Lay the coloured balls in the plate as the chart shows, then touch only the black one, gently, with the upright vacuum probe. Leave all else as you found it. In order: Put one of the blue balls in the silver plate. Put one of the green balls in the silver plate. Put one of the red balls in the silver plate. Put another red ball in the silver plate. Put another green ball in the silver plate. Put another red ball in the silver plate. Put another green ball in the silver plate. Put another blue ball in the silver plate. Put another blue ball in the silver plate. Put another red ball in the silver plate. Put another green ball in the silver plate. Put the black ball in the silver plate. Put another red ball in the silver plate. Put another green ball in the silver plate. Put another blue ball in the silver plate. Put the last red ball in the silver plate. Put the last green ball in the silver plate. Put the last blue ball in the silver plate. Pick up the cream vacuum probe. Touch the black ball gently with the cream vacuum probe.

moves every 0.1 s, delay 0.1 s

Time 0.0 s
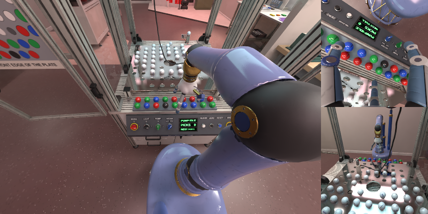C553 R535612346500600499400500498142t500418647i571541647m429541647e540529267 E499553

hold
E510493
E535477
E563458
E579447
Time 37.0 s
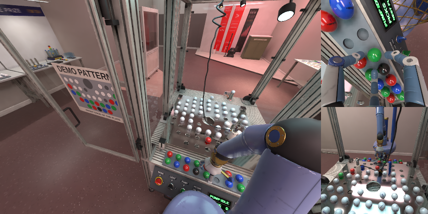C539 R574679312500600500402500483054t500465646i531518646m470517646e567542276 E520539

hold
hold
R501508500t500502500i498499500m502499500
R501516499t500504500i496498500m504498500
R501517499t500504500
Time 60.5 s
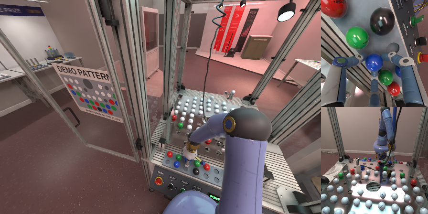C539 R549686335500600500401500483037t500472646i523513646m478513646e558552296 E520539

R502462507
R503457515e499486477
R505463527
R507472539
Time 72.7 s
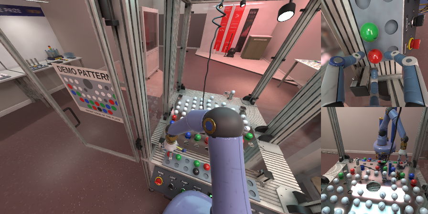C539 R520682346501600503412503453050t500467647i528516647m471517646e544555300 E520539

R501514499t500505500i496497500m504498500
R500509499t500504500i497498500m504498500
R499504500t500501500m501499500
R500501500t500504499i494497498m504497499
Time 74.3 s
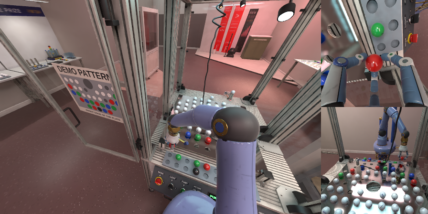C539 R525665356501600503408502461038t500473646i522513646m476513646e550551295 E520539

R522494546499510501500
R523500547499510501500
R523503547499510500500
R521510544500509500500
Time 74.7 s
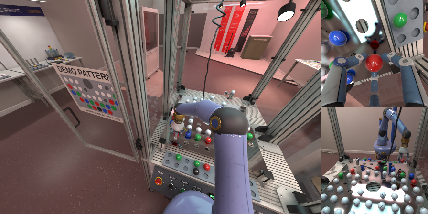C539 R533663373500600500403500474038t500473646i522513646m476513646e552558303 E520539

R519516539501507500500
R513521527501504500500
R507522515501502500500
R503519506
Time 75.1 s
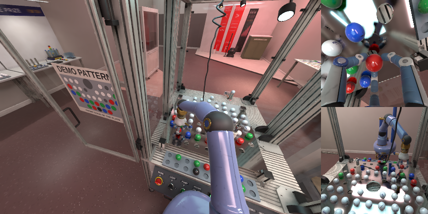C539 R540672387500600499402500483038t500473646i522513646m476513646e554574315 E520539

R501513502
R500507500
hold
R500500499i492493497
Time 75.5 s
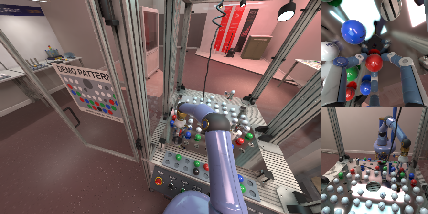C539 R540676388500600500401500483038t500473646i522513646m476513646e554576317 E520539

hold
Rt500506498i494495498m507496498
Rt500502499i498499499m502499499
Rt500499500i500501500m499500500
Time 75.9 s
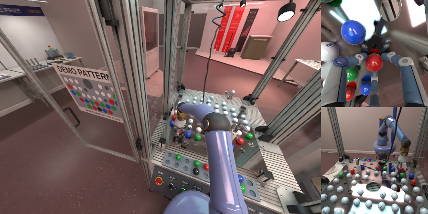C539 R540676388500600500401500483038t500472646i523513646m477514646e554575316 E520539

Rt500499500i501501500m498501500
Rt500498500i501501500m498501500
Rt500498500i502501500m498501500
Rt500495500i505503500m495503500
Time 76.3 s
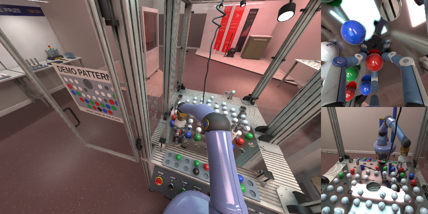C539 R540676388500600500401500483043t500470646i525514646m474515646e554575317 E520539

Rt500495500i505503500
hold
Rt500498500i503501500
R500498500
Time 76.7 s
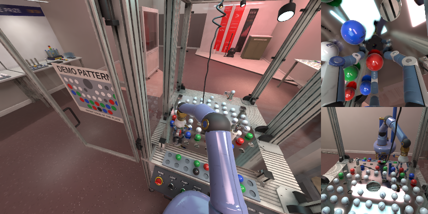C539 R540676388500600500401500483053t500465646i530517647m470517646e554575316 E520539

R499487498m499500501
R499475493i500501500
R498472478
R496476463
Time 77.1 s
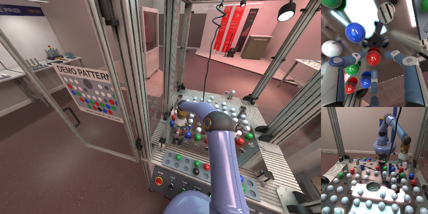C539 R540669385500600501401500483055t500465646i530518647m469518647e555572314 E520539

R494484452
R493493448
R493498447
R494502448
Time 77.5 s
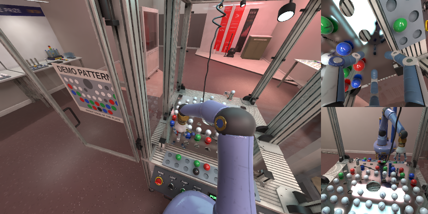C539 R538663365500600501401500483055t500465646i530518647m469518647e555556301 E520539

R494509449
R494517453
R495526464
R497532477e493505508
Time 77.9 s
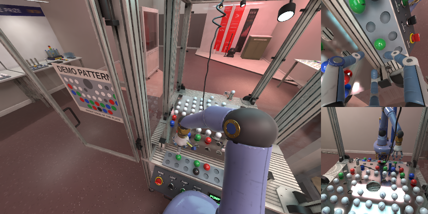C539 R535668345500600501401500483055t500465646i530518647m469518647e553548290 E520539

R499528489
R499519496
R500509499
hold
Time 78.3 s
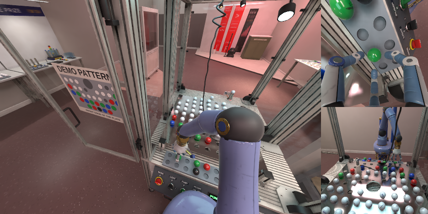C539 R534679340500600500401500483055t500465646i530518647m469517647e551550294 E520539

hold
hold
R501508500t500505500i496497500m505498500
R501516499
R501518499t500505500i496497500m505497500
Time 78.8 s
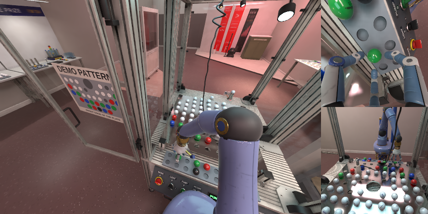C539 R535680340500600500401500483053t500466646i530518647m470517647e551551296 E520539

R500514499t500505500i496497500m505497500
R500509500t500502500i497499500m503498499
R500504500t500505499i493496498m508496498
Rt500508497i490494496m511494495
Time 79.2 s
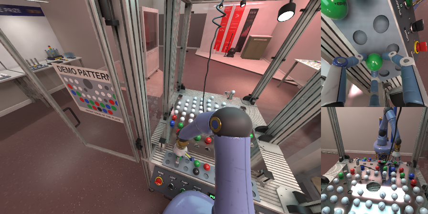C539 R535686340500600500401500483041t500472647i525514647m475514647e550555299 E520539

Rt500508497i490494496m511494496
hold
hold
R500498500
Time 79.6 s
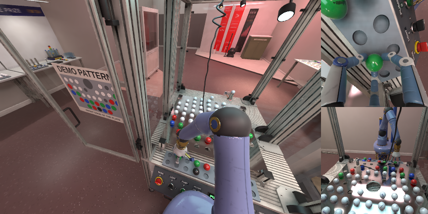C539 R535687340500600500401500483038t500473646i523513646m477513646e550555300 E520539

R500495500
R500486500
R501476500
R503464503
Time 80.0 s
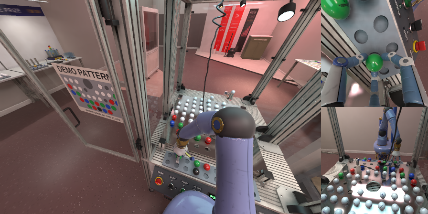C539 R535683340500600500401500483038t500473646i523513646m477513646e551553298 E520539

R506459507
R512461516
R518469526
R523482534
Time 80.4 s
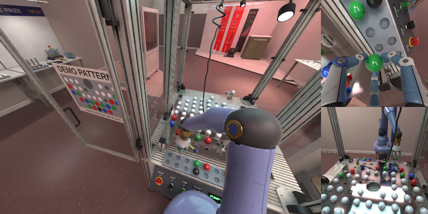C539 R539666345500600501402500483038t500473646i523513646m477513646e554547289 E520539

R526496537
R525509534
R521519528
R514522518
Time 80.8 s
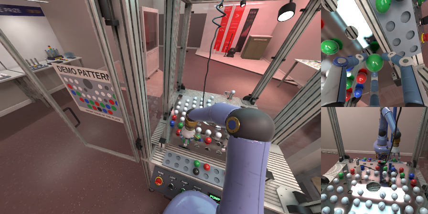C539 R549666360500600499402500483038t500473646i523513646m477513646e559552295 E520539

R506520509
R501516503
R500513500i490496496m509493496
R500507500
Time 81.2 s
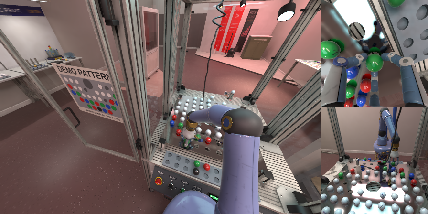C539 R551674363500600500402500483038t500473646i523513646m477513646e561558302 E520539

R500502500
hold
hold
Rt500505498i493497498m508496497
Rt500502499i498499499m503499499
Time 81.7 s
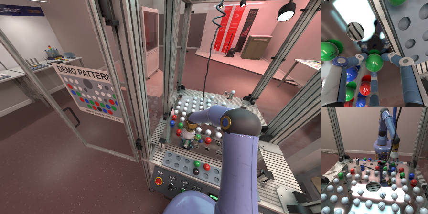C539 R551676363500600500401500483037t500473646i523513646m476513646e561559303 E520539

Rt500499500i501500500m499500500
Rt500499500i501501500m499500500
Rt500498500i501501500m498501500
Rt500498500i502501500m498501500
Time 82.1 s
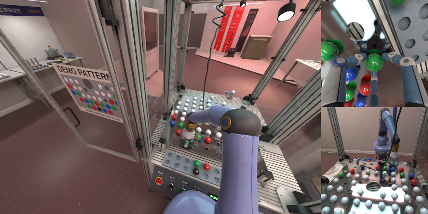C539 R551676363500600500401500483041t500471646i524514646m475513646e561559303 E520539

Rt500495500i505503500m495503500
Rt500495500i505503500m495503500
hold
Ri503501500m498502500
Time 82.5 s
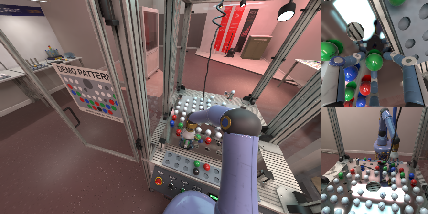C539 R551676363500600500401500483052t500466646i529517646m470516646e561559303 E520539

R500498499
R501487498
R502476493
R504473478
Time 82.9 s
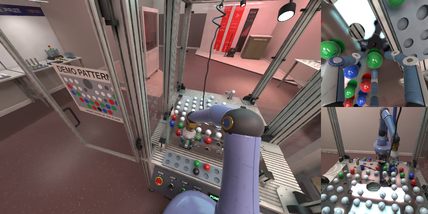C539 R552672363500600500401500483054t500465646i531517646m469517646e561558301 E520539

R506476464
R508484455
R508492450
R509498448
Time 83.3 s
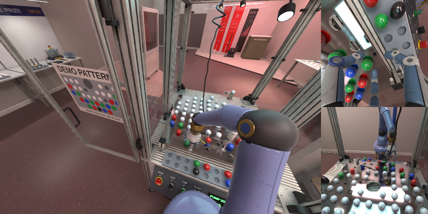C539 R554664347500600501401500483054t500465646i531517646m469518646e561547288 E520539

R509502448
R509510450
R508518454
R506526466
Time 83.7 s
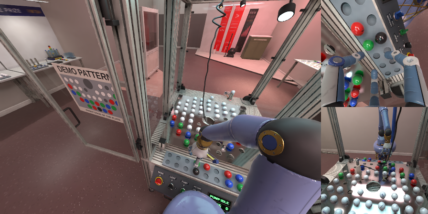C539 R558666326500600501401500483054t500465646i531517646m469518646e560540275 E520539

R504531479
R502527490
R500519497
R500509499
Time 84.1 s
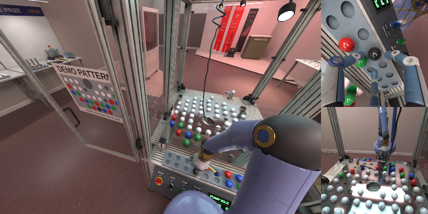C539 R559678317500600500402500483054t500465646i531517646m469518646e562542278 E520539

hold
R500500500
hold
R500501500t500502500i499499500m502499500
R501508500t500504500i497498500m504498500
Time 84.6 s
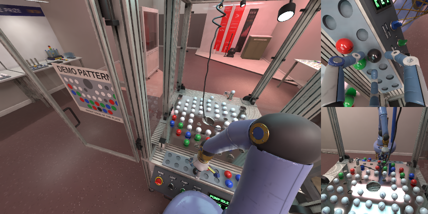C539 R559679317500600500401500483054t500465646i531517646m469518646e562543281 E520539

R502515499
R501516499t500504501i497499501m504498501
R500514499t500504501i497499501m504498501
R500509500t500504500i496498500m504498500
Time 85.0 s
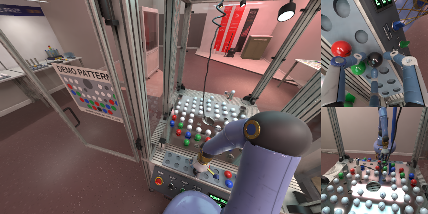C539 R560685317500600500401500483046t500470647i528516646m473515647e563547287 E520539

Rt500501500i498499500m501499500
R500501500t500505499i495497499m506496498
Rt500508498i492495497m510494496
Rt500509497i490494496m512493495
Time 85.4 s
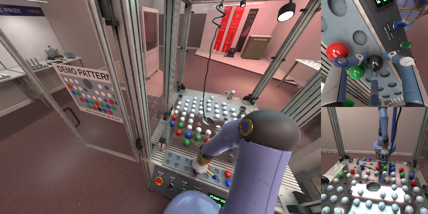C539 R560687317500600500401500483039t500473647i524514646m476514647e563548289 E520539

Rt500504498i495497498m506496497
R500498500t500503499i497498499m504497499
R500495500i497499499
R500485500
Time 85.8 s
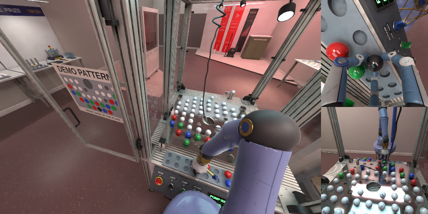C539 R560686317500600500401500483038t500473646i524513646m477514646e562548288 E520539

R501474500
R504464504i496498499m505497498e496483468
R508459510
R515463519m506497498
